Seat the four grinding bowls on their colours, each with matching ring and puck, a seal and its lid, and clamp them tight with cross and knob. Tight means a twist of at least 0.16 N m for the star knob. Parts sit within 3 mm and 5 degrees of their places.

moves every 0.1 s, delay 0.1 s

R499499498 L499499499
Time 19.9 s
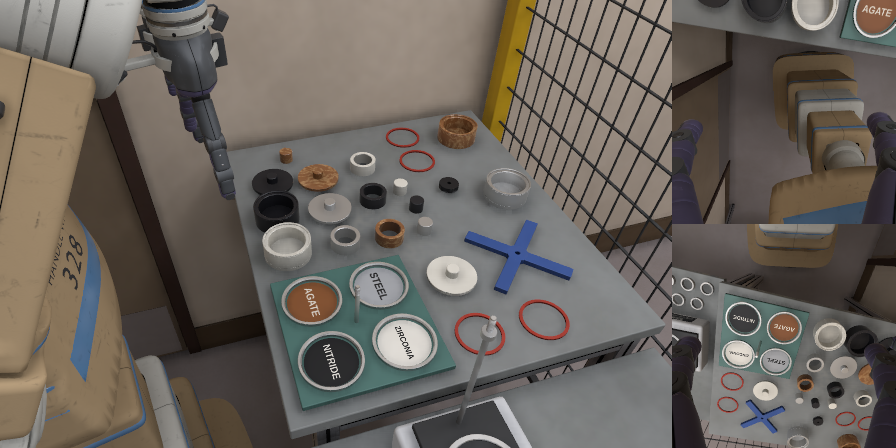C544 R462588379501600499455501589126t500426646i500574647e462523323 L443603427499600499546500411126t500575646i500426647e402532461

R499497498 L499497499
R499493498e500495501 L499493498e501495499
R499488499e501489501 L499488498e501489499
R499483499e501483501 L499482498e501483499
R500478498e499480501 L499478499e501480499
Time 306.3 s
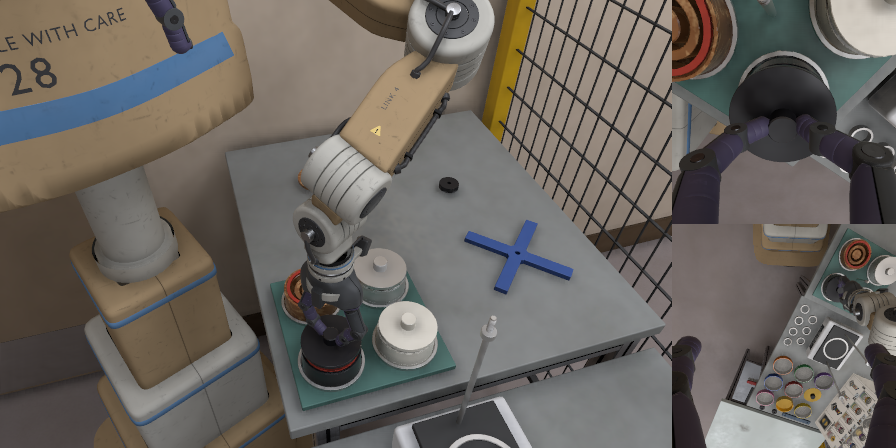C544 R457540339499600499578501562126t500426646i500574647e402476331 L499660363499600500583501445017t500516646i500483646e532560394

L498499500
L499500500
L499502500
L499502500
L499502500
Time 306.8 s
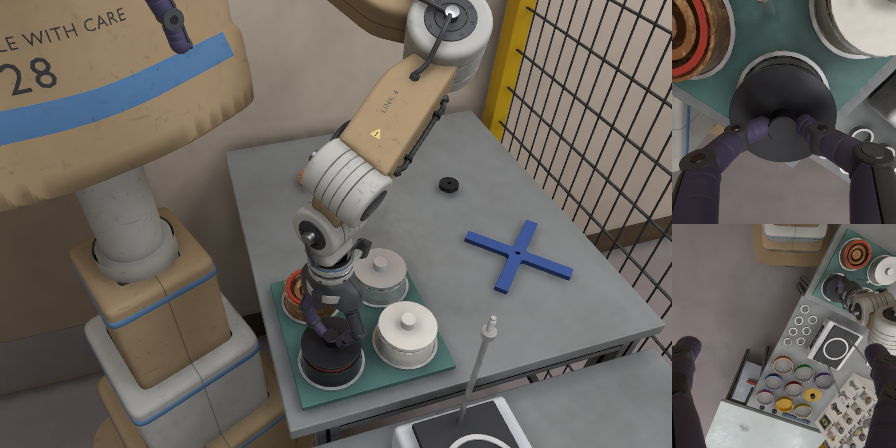C544 R457540339499600499578501562126t500426646i500574647e402476331 L499662363499600500583501445017t500516646i500483646e532561394

L499502500
L498501500
L498500501
hold
hold
hold
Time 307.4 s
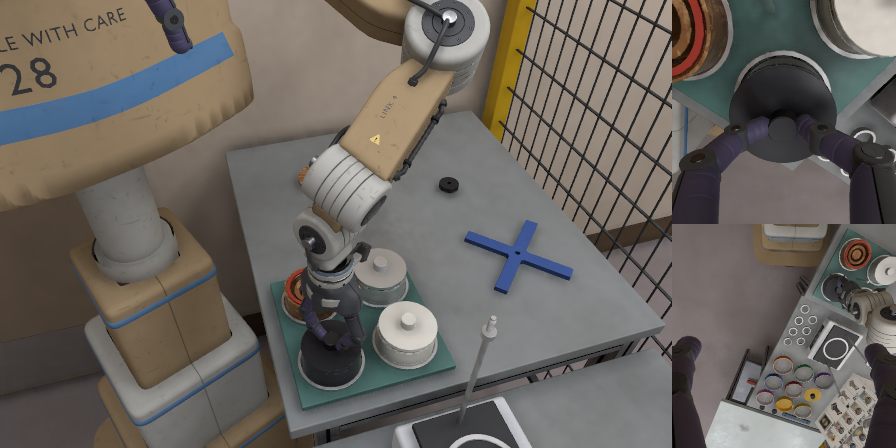C544 R457540339499600499578501562126t500426646i500574647e402476331 L498663363499600500583501445017t500516646i500482646e531562394

L499499500t500487494i500519492
Lt500495498i500507498
Lt500501500i500499500
Lt500503500i500497500
Lt500505500i500495500
Lt500511500i500490500
Lt500509500
Li500495500
Lt500501500i500499500
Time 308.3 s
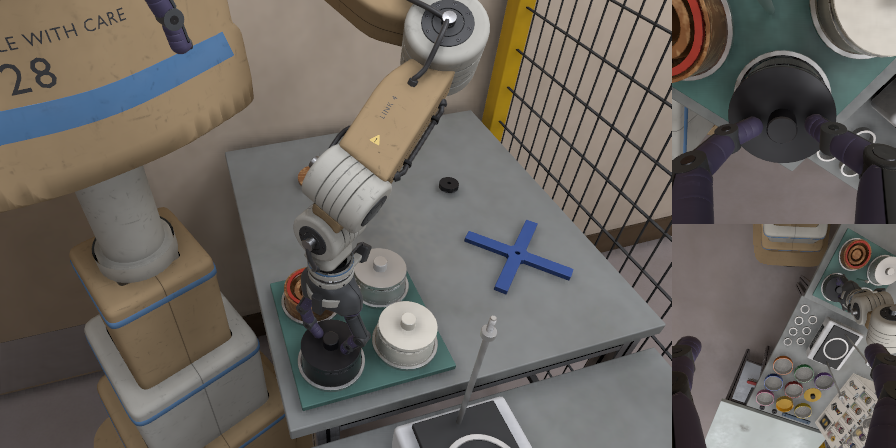C544 R457540339499600499578501562126t500426646i500574647e402476331 L499663363499600499583500445036t500526646i500474647e531562394

Li500501500
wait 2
L499495501t500501500i500499500
L498491501
L497487503
L496485508500499499500
L493487518
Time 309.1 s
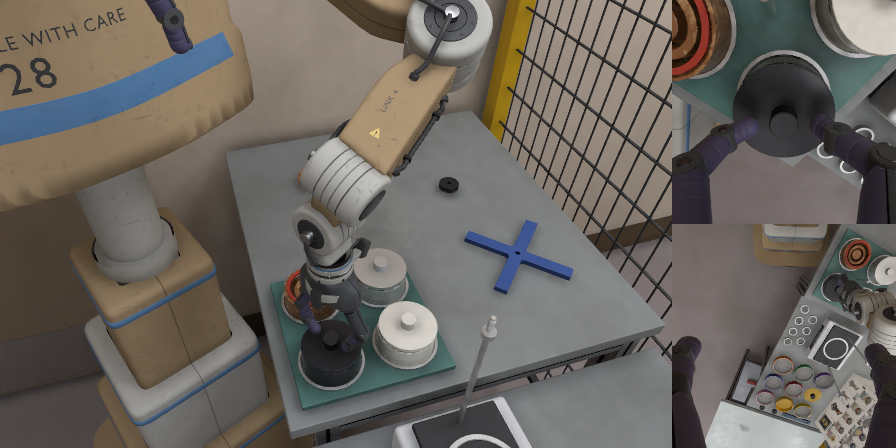C544 R457540339499600499578501562126t500426646i500574647e402476331 L498660363499600499583500445040t500528646i500472647e532561394

L488492527500499500500
L485495535
L484496540501498500500
L484496545501498500500
L486497548501498500500
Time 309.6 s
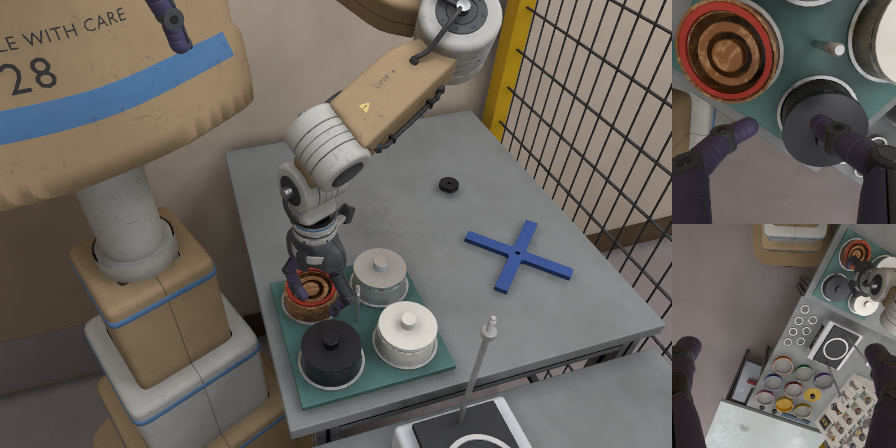C544 R457540339499600499578501562126t500426646i500574647e402476330 L493656377500600499585500447040t500528646i500472647e535561399

L491498550500497500500
L495500552500496500500
L502502552501496500500
L506504551501496500500
L508504552500496500500
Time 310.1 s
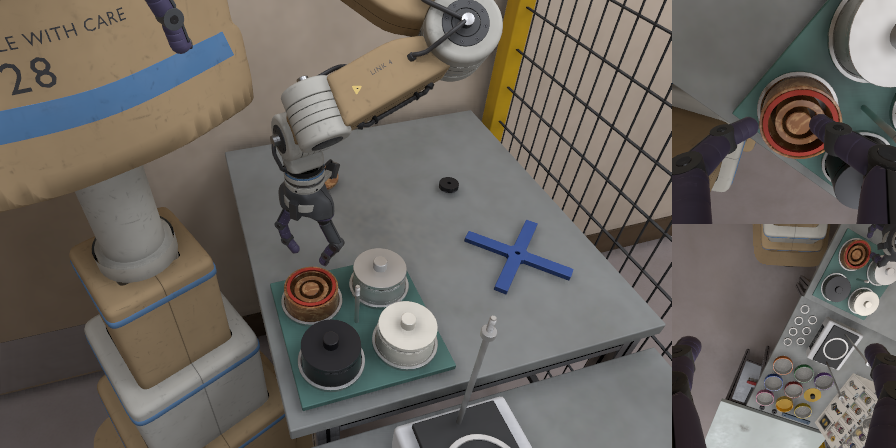C544 R457540339500600499578501562126t500426646i500574647e402476330 L490656403500600499588500452040t500528646i500472647e539567411

L507504552500496500500
L505504552500496500500e509492582
L503504550500496501500
L502504550500496501500
L502505551499496500500
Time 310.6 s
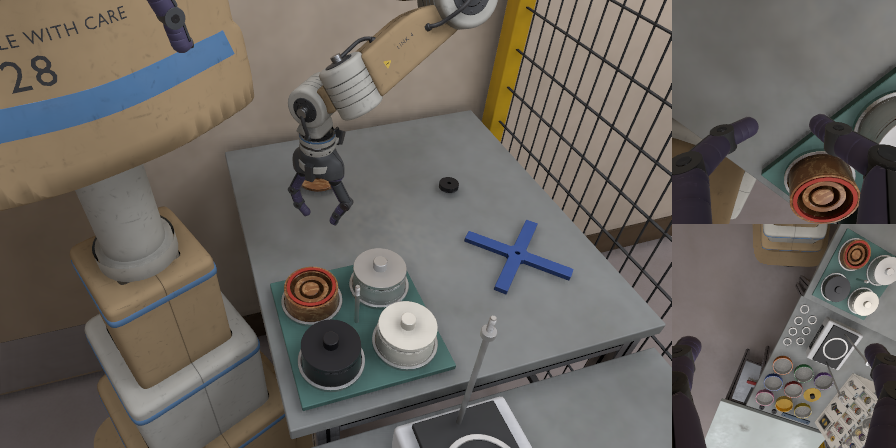C544 R458540339500600499578501562126t500426646i500574647e402475330 L494659430499600500591501458040t500528646i500472647e544566449

L501505550499496499500
L500506549498497499500
L499506545498498499500e485486530
L497505542498498499500
L495504538498498500500
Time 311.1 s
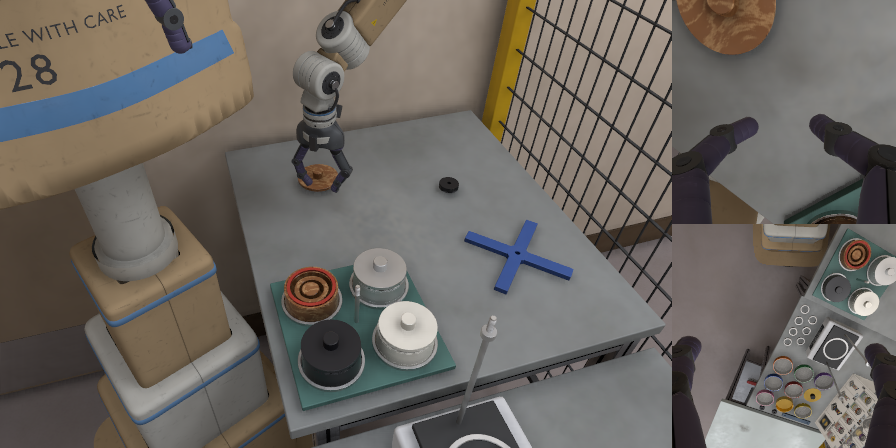C544 R457540339499600499578501562126t500426646i500574647e402475329 L494663457500600501593501464040t500528646i500472647e536556479

L495504536499498500500
L495504532499498500500
L494504528
L494505523500499500500
L496506518500498499500e495506505
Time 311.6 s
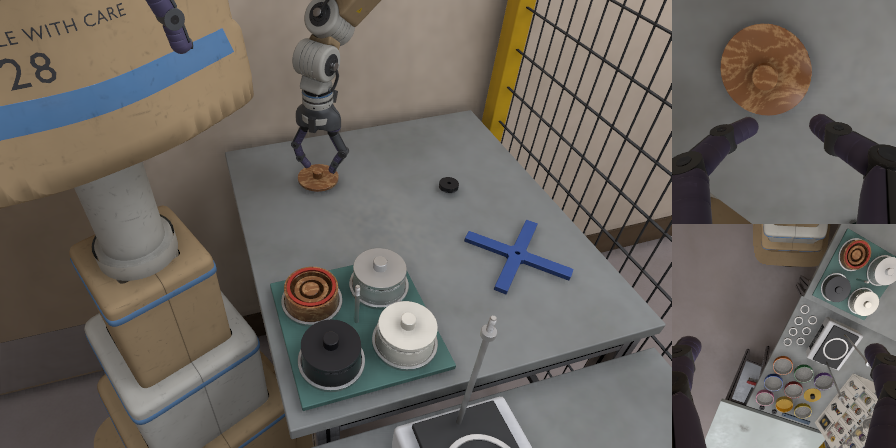C544 R457540339499600499578501562126t500426646i500574647e402475329 L492666475499600499594500467040t500528646i500472647e533555483

L497508513
L498508510
L498507505
L498505502
hold
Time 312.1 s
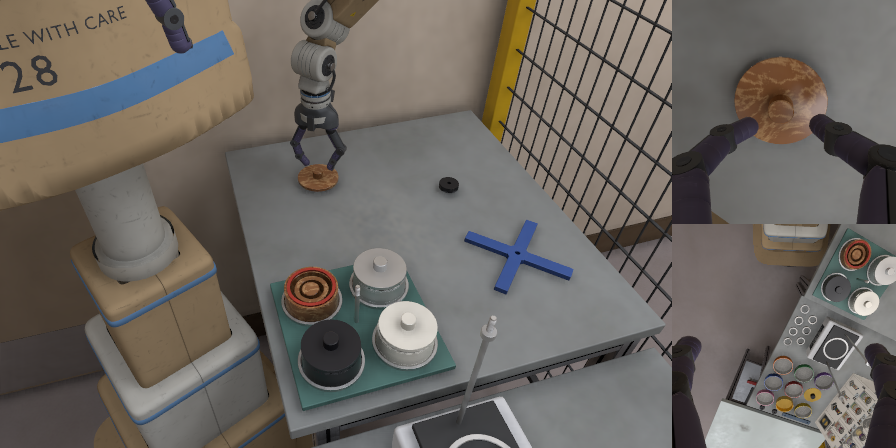C544 R457540339499600499578501562126t500426646i500574647e402476330 L491670481500600499595500469040t500528646i500472647e531559484

hold
hold
L498502501
L498505502
L498508502
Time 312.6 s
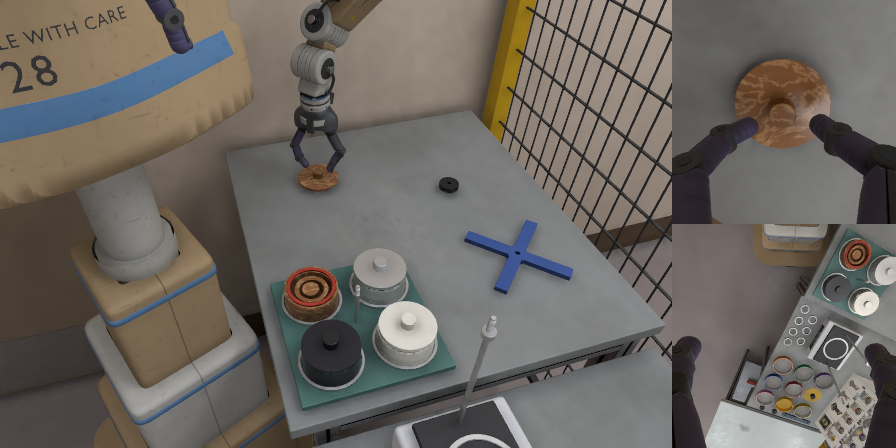C544 R457540339499600499578501562126t500426646i500574647e402476330 L491672481500600499595500469040t500528646i500472647e530560484

L499509502
L499507501
L499504500
hold
hold
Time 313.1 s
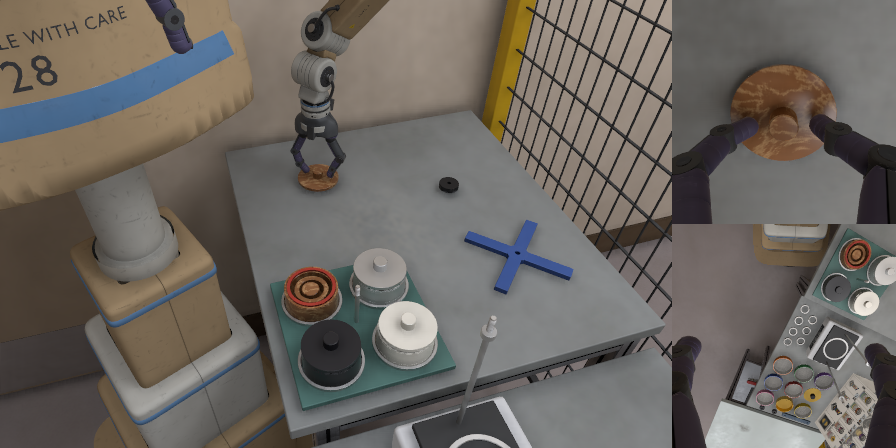C544 R457540339499600499578501562126t500426646i500574647e402476330 L491676482500600499595500469040t500528646i500472647e529564483

hold
Lt500495500i500505500
hold
Lt500495500i500505500
Lt500495500i500505500
Lt500495500i500505500
Lt500495500i500505500
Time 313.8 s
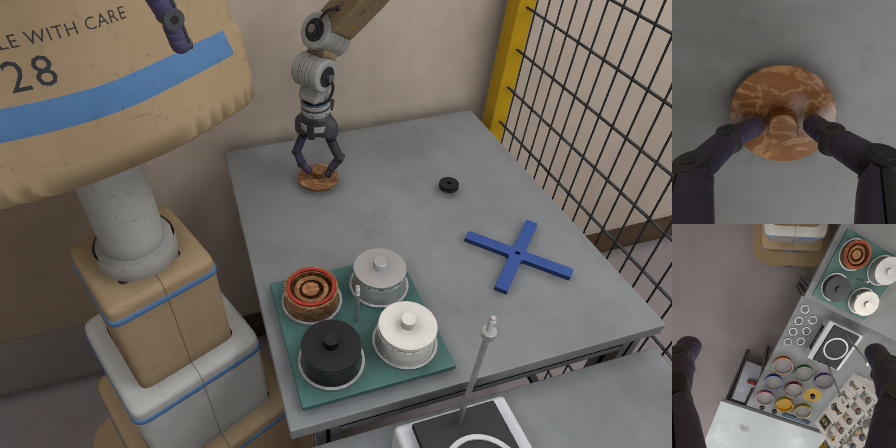C544 R457540339499600499578501562126t500426646i500574647e402476330 L491676482500600499595500469029t500523646i500477647e530564483

Lt500495500i500505500
Lt500495500i500505500
Lt500497499i500505498
Lt500491496i500515494
Lt500485493i500524489
Lt500483492i500525488
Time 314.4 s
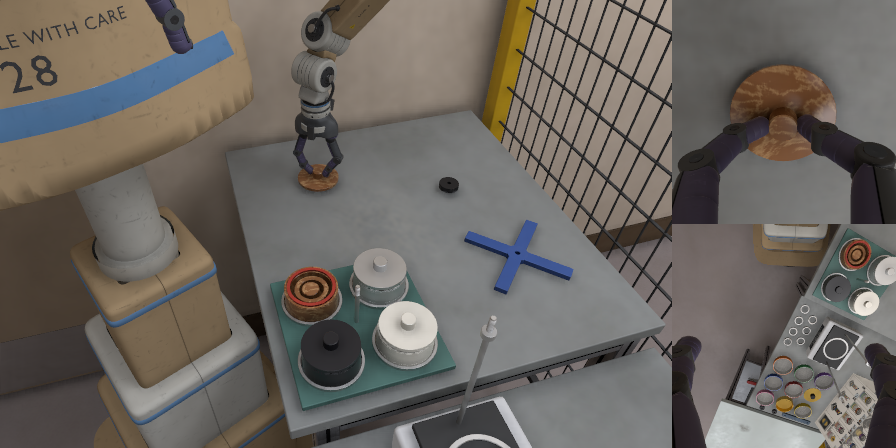C544 R457540339499600499578501562126t500426646i500574647e402476330 L491676482500600499595500469019t500517646i500482646e530564483

Lt500483493i500525489
hold
hold
L499495500
L499492500
L499489500
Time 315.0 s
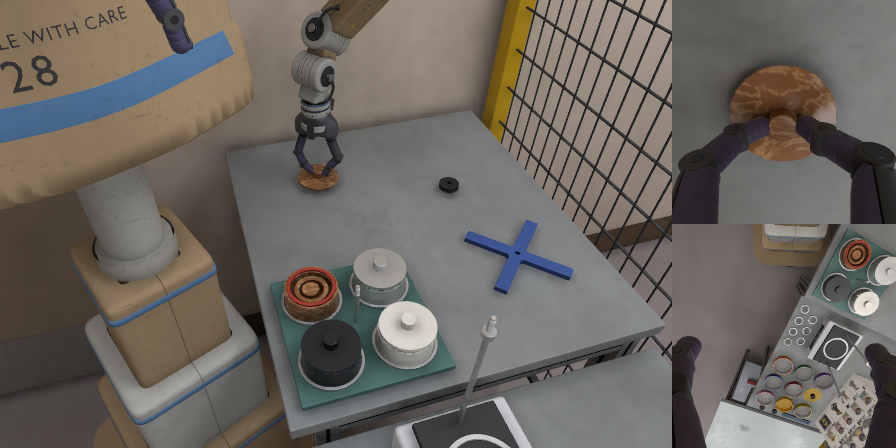C544 R457540339499600499578501562126t500426646i500574647e402476330 L492675482500600499595500469018t500517645i500482646e530563483

L499486499
L501482496
L501480492
L501483484500500500500
L500487476
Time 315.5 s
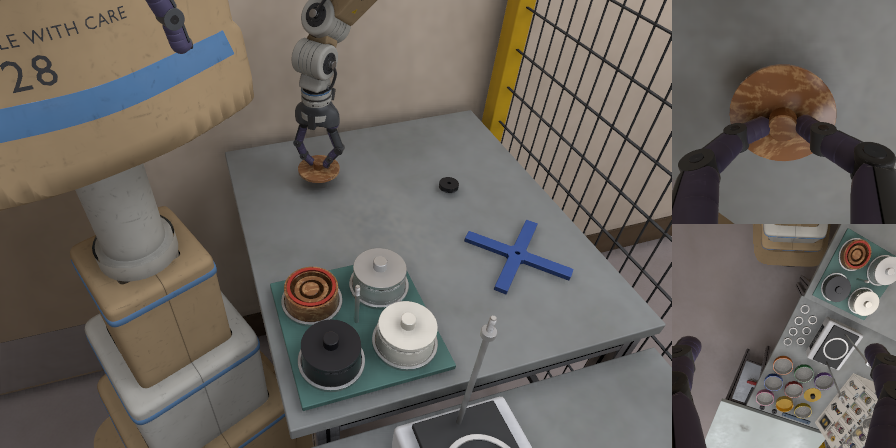C544 R457540339499600499578501562126t500426646i500574647e402476330 L492667479500600500595500469018t500517645i500482646e531557484

L499491469
L499493466
L498493464
L498493462
L499493458
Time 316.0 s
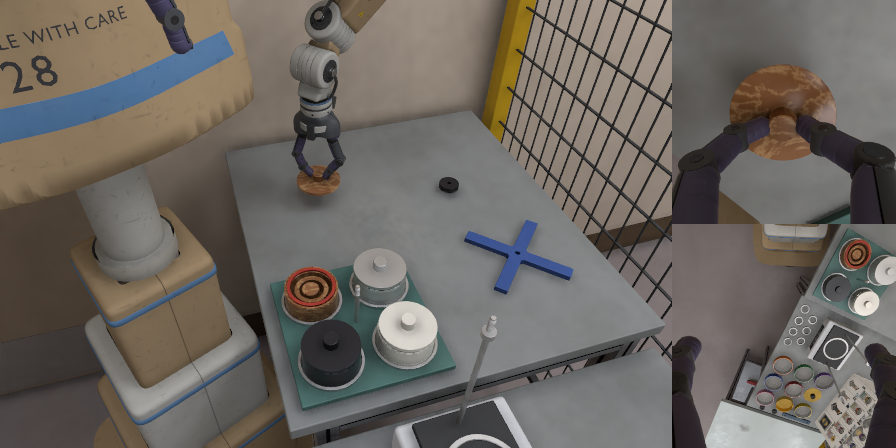C544 R457540339499600499578501562126t500426646i500574647e402476330 L492664462500600500595500469018t500517645i500482646e533556483

L499492457
L498491457500500501500
L497491460
L496492460
L494493461
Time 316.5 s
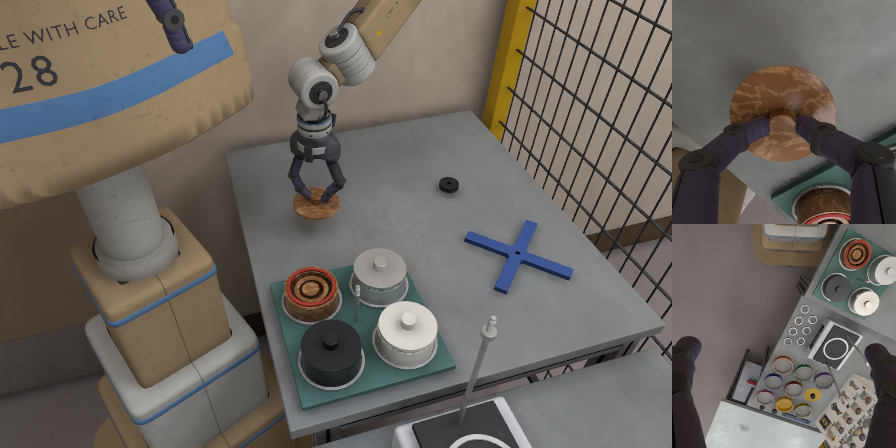C544 R457540339499600499578501562126t500426646i500574647e402476330 L492660440499600499595501469017t500516645i500483646e537561474

L496493461
L498494461
L499496463e502510422
L498496465e501498427
L498496467e499489436
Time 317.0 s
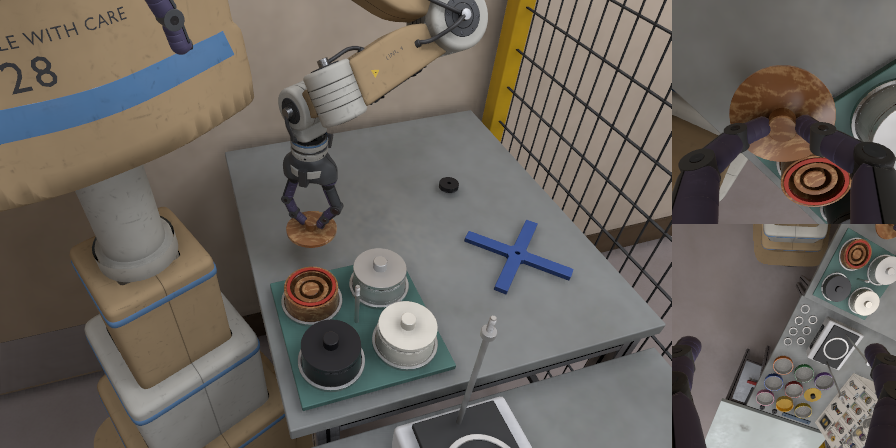C544 R457540339499600499578501562126t500426646i500574647e402476330 L490657420499600498595500469017t500516645i500483646e541574439

L498496468501500499500e497485446
L498496471
L499496472
L499498475e497489477
L498498478e497486476
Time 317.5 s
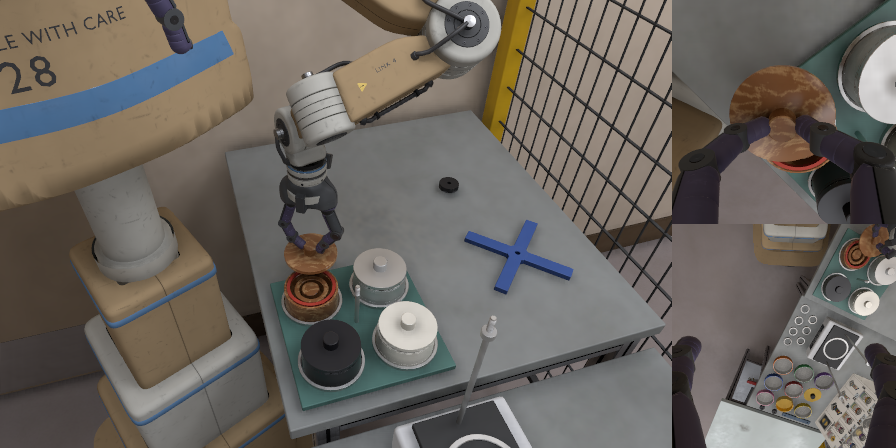C544 R457540339499600499578501562126t500426646i500574647e402475330 L490656404500600499595500469017t500516645i500483646e540569415

L498498479
L498498481
L499500485
L499502487
L499504491
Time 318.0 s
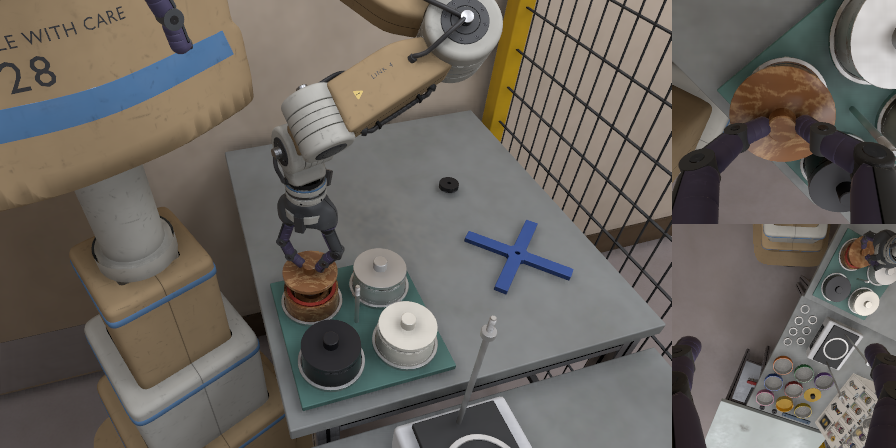C544 R457540339499600499578501562126t500426646i500574647e402475330 L490657394500600499595500469017t500516645i500483646e538565407

L499505495
L499504499
L499503501
L499501501
hold
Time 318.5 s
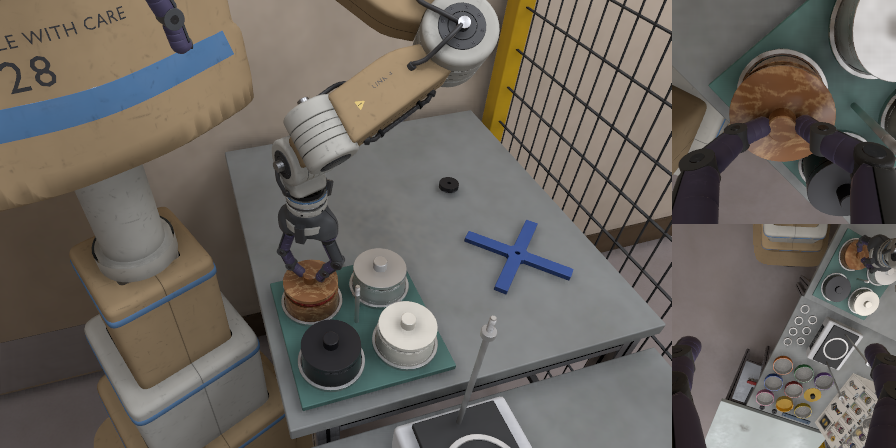C544 R457540339499600499578501562126t500426646i500574647e402475330 L490660392500600499595500469017t500516645i500483646e537567407

hold
L499499500
L499500500
L499502501
L499503501
L499502500
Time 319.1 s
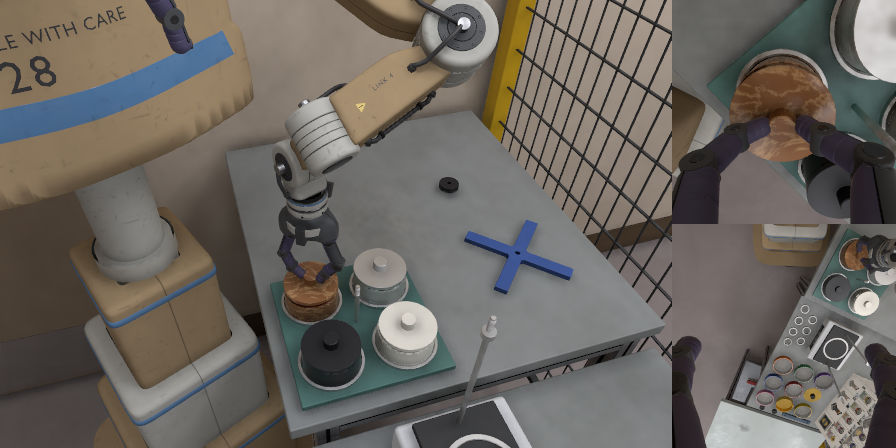C544 R457540339499600499578501562126t500426646i500574647e402475330 L491661392500600499595500469017t500516645i500483646e537567407

L498501500
L498500501
hold
L499499500
hold
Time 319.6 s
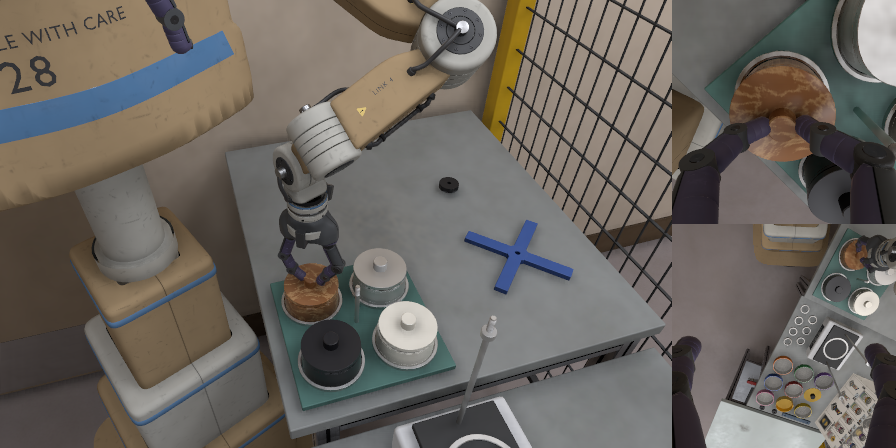C544 R457540339499600499578501562126t500426646i500574647e402475330 L491662392500600499595500469017t500516645i500483646e537568408

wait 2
Lt500492497i500513496
Lt500501500i500501500
Lt500502500i500498500
Lt500504500i500496500
L499499501t500509500i500491500
Lt500509500i500491500
